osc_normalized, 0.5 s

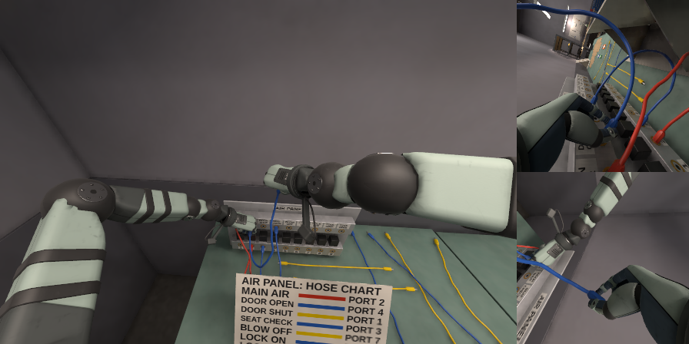R 492 -9 1304, 64 -14 -76, 37 92 14, 3, tips 14 28 104, 13 49 105, 6 38 52, -8 36 47. L 542 83 1030, 31 -13 -94, 0 99 -14, 4, tips 14 -27 105, 14 -48 106, 5 -38 53, -8 -36 47. Base. Camera 143 10 1598, 81 9 -58, 11 -99 0

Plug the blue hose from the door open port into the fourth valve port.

[0.000, 0.000, 0.000, 0.000, 0.000, 0.000, 0.99, 0.000, 0.000, 0.000, 0.000, 0.000, 0.000, 0.000, 0.000, 0.000, 0.000, 0.000, 0.000, 0.023, -0.002, 0.001, 0.000, 0.000, 0.000, 1.00, 0.000, 0.000, 0.000, 0.000, 0.000, 0.000, 0.000, 0.000, 0.000, 0.000, 0.000, 0.000, 0.000, 0.000, 0.000]
